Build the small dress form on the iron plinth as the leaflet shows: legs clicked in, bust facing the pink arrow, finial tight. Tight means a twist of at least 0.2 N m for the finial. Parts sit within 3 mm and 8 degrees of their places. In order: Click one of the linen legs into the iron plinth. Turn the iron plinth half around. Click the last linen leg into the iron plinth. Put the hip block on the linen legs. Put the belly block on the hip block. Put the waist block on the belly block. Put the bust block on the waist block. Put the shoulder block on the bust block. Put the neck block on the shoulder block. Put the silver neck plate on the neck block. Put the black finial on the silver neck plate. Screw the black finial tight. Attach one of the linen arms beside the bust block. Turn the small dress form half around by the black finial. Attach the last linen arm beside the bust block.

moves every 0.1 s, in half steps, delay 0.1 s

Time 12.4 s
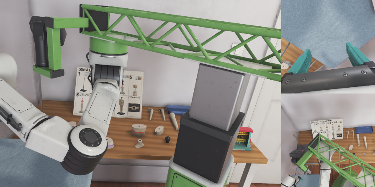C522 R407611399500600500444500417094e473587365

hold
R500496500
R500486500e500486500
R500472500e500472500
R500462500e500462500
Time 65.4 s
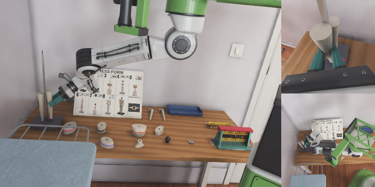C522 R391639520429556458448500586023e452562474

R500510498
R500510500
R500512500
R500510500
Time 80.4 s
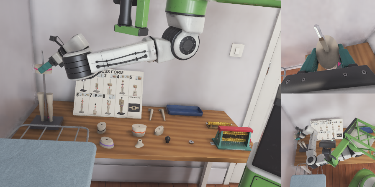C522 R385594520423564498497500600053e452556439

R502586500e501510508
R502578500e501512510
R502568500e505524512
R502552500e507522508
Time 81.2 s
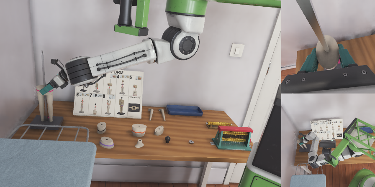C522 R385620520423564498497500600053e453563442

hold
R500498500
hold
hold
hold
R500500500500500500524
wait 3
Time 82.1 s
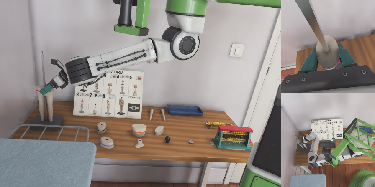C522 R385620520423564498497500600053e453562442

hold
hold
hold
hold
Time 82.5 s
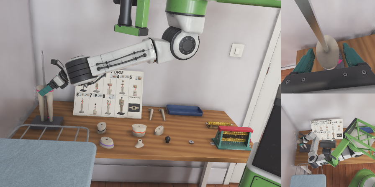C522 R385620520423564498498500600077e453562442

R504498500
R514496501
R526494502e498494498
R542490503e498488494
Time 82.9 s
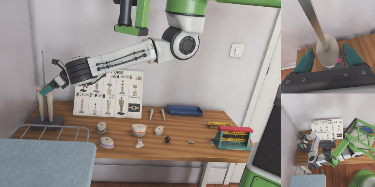C522 R387620520423564498498500600077e453562442

R554484503e497486492
R560482502e497488492
R554484503500500500505e498492496
R538488504e498494500
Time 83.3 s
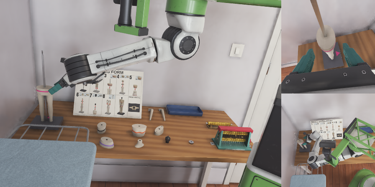C522 R398617521423564498498500600077e453560440

R522492503
R510498501
R504500500500498500497
hold
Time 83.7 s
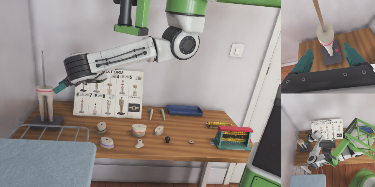C522 R403616521423564498497500600082e453559439

hold
R500498500500500500507
hold
hold
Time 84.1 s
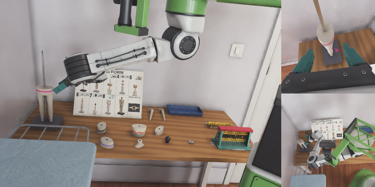C522 R403616521423564498497500600079e453559440

R500500500
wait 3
R500496500
R500488500e500486500
R500472500e500470500
R500458500e500456500
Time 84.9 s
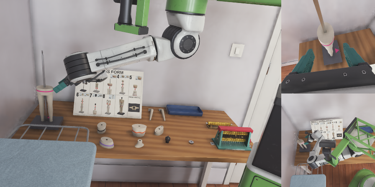C522 R402614521423564498497500600079e453558440

R500450500e500452498
R500442500e498448498
R502448500e498452498
R502456500e500458498
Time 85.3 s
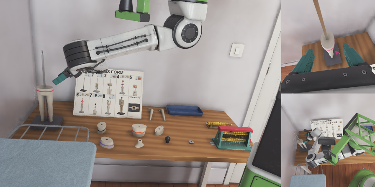C522 R402602521423564498497500600079e452548440

R500458500e500460500
R500460500e500462500
R500464500e500464500
R500466500e500464500
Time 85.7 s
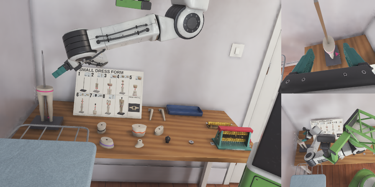C522 R402594521423564498497500600079e452539440

R500466500e502464500
R502474500e502468502
Re502484502
hold
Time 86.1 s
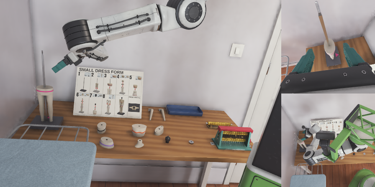C522 R403588521423564498497500600079e453532440

hold
hold
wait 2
R502500502
R505502508502502498500
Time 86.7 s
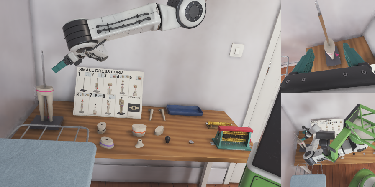C522 R403588521423564498497500600079e453531440

R511508513504502494500
R517510519505502492500e506520502
R526514524509502491500e508526501
R530518530511504489500e510532503
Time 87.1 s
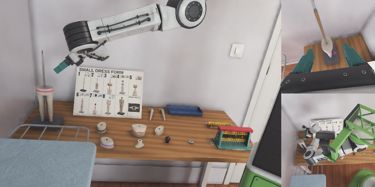C522 R405590524425567500498498600079e453533440

R536520536513504487500e512536505
R543522543515504483500e516540507
R547520547517504483500e519544509
R551520551519506481500e523550511
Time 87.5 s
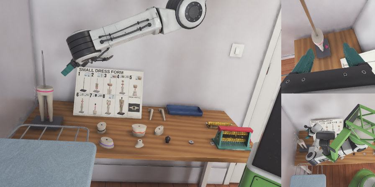C522 R412594531433573509500488599079e456541442

R558518556523506478500e527554510
R562514558525506478500e531556512
R564512560525506476500e535560516
R566508562526504474500e539560518
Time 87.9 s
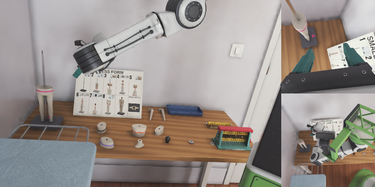C522 R424598543445580524501472596079e461552444

R568502564530504474500e543562519
R570498564532504474500e549564519
R568492562532502474500e555564520
R566486558532502474500e562562522
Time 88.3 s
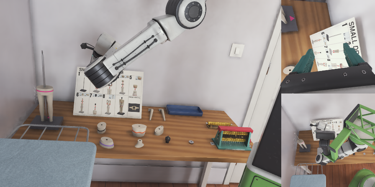C522 R439599557462582543496453588079e471566448

R564482556534502472500e566562524
R559476552536500472500e572560523
R555472547536496472500e578556525
R551468539536494474500e582552527
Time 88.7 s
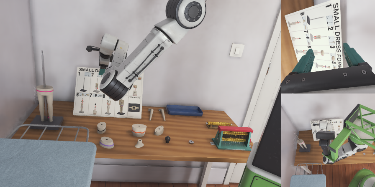C522 R452595569479575563485434574079e484579454

R544468533536494474500e586550527
R536468528536492474500e588544528
R531468520534490474500e592538528
R527470512534488474500e594532528
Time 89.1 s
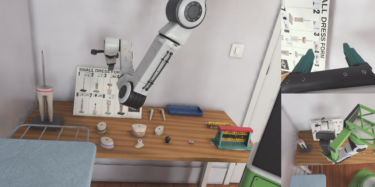C522 R462589576489559580467422553079e503589459

R520474507534486474500e596528526
R514478499533484476500e598520528
R512482493529484476500e598514528
R509488487527482476500
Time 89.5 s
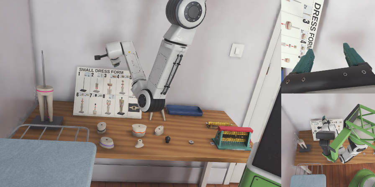C522 R466583578490542590450420531079e523595465

R507496482527482476500
R504500476525480478500
R504504474521480479500
R506510472519480481500
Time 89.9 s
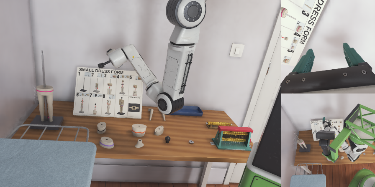C522 R468582574482523596432427505079e544596470

R506516468517480481500e583484517
R508518465513478481500e577482513
R510520465511480481500
R512524465511482483500
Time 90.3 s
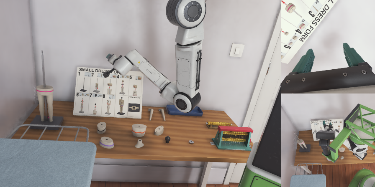C522 R469584567470515594423438485079e562593474

R512524465509482483500
R514524465507482486500
R514524467505484486500
R516524469503486488500
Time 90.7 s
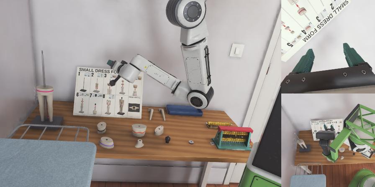C522 R472589560460513591419449472079e576587477

R514522473503488490500
R514520475503488490500
R513518477501490492500
R513514481502492494500
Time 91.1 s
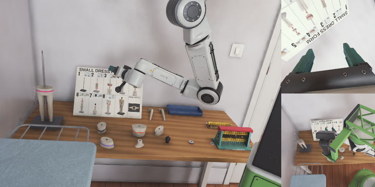C522 R475595553452514586418458461079e585582478

R509512485502494494500
R507508490500496494500
R503506492500496498500
hold
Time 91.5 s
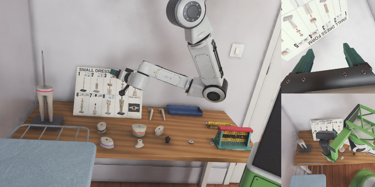C522 R477597550448516584418462457079e590580478

hold
hold
hold
R502498500500500498500
R502498500504500498500
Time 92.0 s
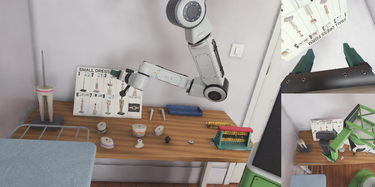C522 R478598549447516584419462456079e591579478

R500498502508498497500
R498498502510498495500
R500496502512498493500
R500494502516496493500
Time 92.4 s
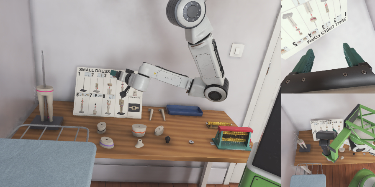C522 R478597550447513584418467453079e591579478

R500494502519494491500
R498494500521494491500
R496494498523492488500
R496494496527492486500
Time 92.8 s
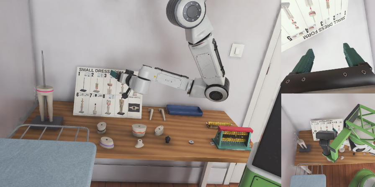C522 R477596550444504583419480446079e591579478

R495494492529490484500
R493494488531490482500
R491496485533488482500e501500490
R489498479535486480500e501502484
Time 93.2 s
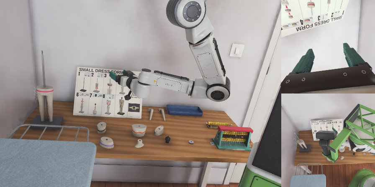C522 R476595548438494578422503438079e592578477

R486502475537484478500e503500486
R484504471536484474500e503500490
R484510465538482471500e505500490
R483514459540480471500e505500490
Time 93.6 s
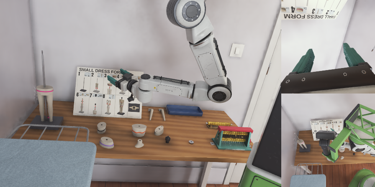C522 R473595542427486567433534434079e593578475

R483520455540480469500e503498490
R483524451540478467500e503498490
R482530445542476465500e503498490
R484538443542476465500e503500488
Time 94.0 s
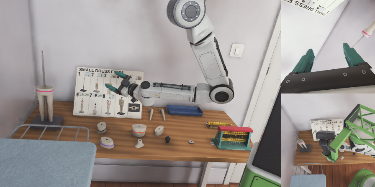C522 R469600532414487550455567440079e594578472

R486544441542476463500e503498490
R488550439544476461500e503498490
R494552438544476461500e503498490
R498556438544476461500e505498490
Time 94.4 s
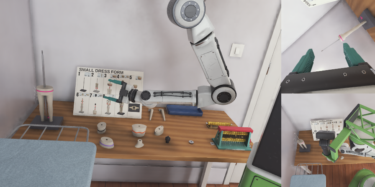C522 R466610519405500532487591461079e594578469

R502560440544476461500e505498490
R506562441544476461500e503498490
R510562445544476461500e503498490
R515562449542476461500
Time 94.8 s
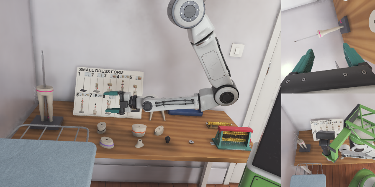C522 R467622508403518519516598489079e595577466

R517560453542478463500
R521556457542478465500
R523554460542480467500e503498490
R524550464542480467500e501498492
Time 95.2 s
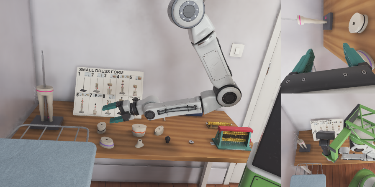C522 R471636497410541512543586528079e596577463

R524546464542480469500e501498490
R524538470540482471500e503498490
R522532475538482473500e503498490
R521526477537484476500e501498492
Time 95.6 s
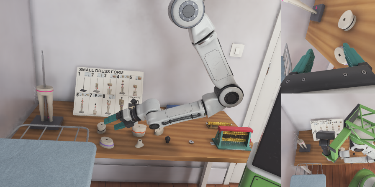C522 R476646490419557516554561558079e597577461

R521524479535484480500e501498492
R519518483533486482500e501498492
R515514483531486484500e501500492
R513510483529488486500e501500492
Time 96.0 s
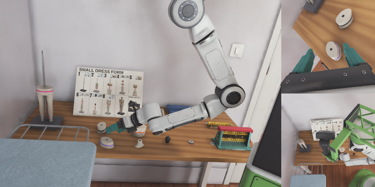C522 R480650486426563523554536576079e597576459

R513508485527488486500
R511504487525490488500
R507504488521490491500
R507502490518492493500e500498498
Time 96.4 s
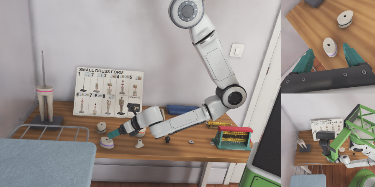C522 R483652482430565529549514586079e598576457

R505500492516494495500e502498502
R503500492514494495500e502500498
R504500494510496495500e500500498
R502498496506498498500
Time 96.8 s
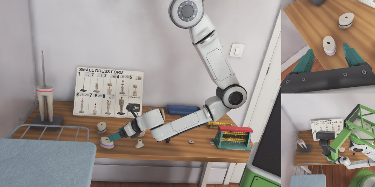C522 R484652481431564533545502589079e598576456

R502500498504498500500
hold
hold
hold
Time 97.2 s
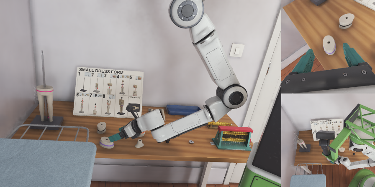C522 R484652480431564534544500590079e598576456

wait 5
R494508502
R486518507
R475532514500498500500
R467544518
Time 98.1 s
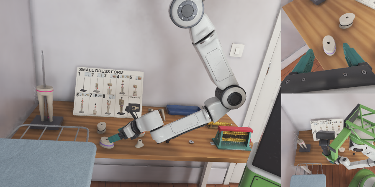C522 R483654481431564534545500590079e596577456

R463550518500498500500
R465548516500498500500
R473538514
R481526509500498498500
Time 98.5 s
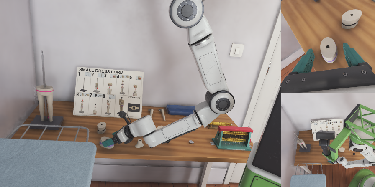C522 R476664485431564533543500590079e586583456

R488516507
R494508502
R498504500
hold
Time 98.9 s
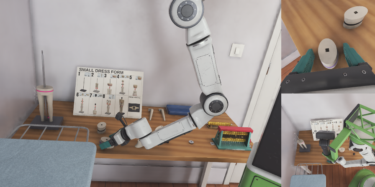C522 R473668486431564533542500591079e582586457

hold
R500498500500500500460
R500498500500500500460
R500500500500500500460
hold
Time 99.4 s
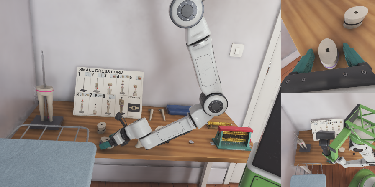C522 R472668486431564533542500591074e582586457

R500500500500500500460
R500498500500500500460
R500498500500500500460
R500500500500500502490
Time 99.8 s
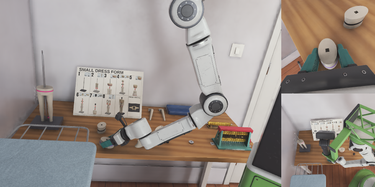C522 R472668486431565533542500591051e582586457

R500500500500500500490
R500500500500500500490
hold
hold
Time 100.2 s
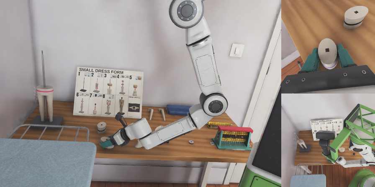C522 R472668486431564533542500591051e582586456

hold
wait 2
R500488500
R500476500
R498460502
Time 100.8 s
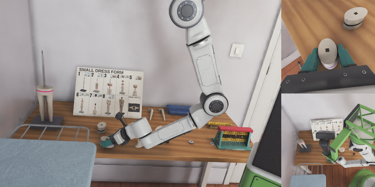C522 R472666486430564532542500591051e582586457

R494444506
R485428517
R476418528500498498500
R465414542
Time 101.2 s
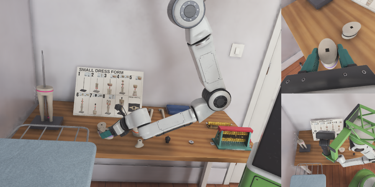C522 R470654489431564532542500591051e587583464

R453412551498498498500
R447412555498498498500
R446412558500498498500
R446412560500498498500
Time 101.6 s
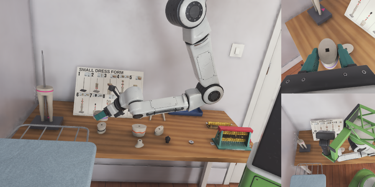C522 R460635500431566530540500592051e584583479

R446412562500498498500
R446412562500496498500
R444412558500496498500
R441412550500494498500e423520521
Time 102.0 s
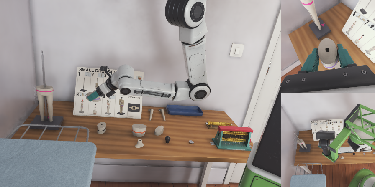C522 R450619511431567528538500592051e574585490

R436412540500492500500e413522514
R433416524500490500500e409518514
R433420512500486502500
R432424502502484504500
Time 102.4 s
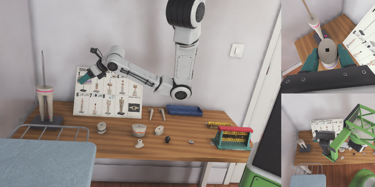C522 R434598520430568522531500595051e556589494

R432426496502482504500e438464588
R427424493502482504500e441440614
R421416493500480504500e431432607
R415412489500478506500e422428591
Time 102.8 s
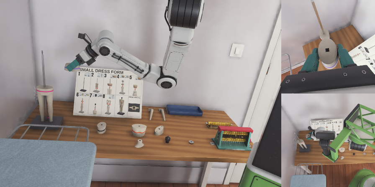C522 R419582518427567513517500598051e540582510

R415412491500478506500e421424579
R416420497500480504500e424424565
R416434503500482504500e427428549
R420454509500486504500e436438534
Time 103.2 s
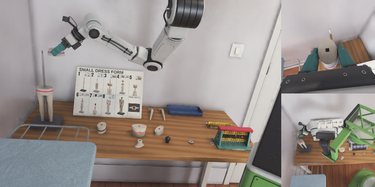C522 R401565516425566501501500600051e523567527

R429474517500490504500e449452521
R443488520500494502500e463466512
R461496519500498502500
R479500515
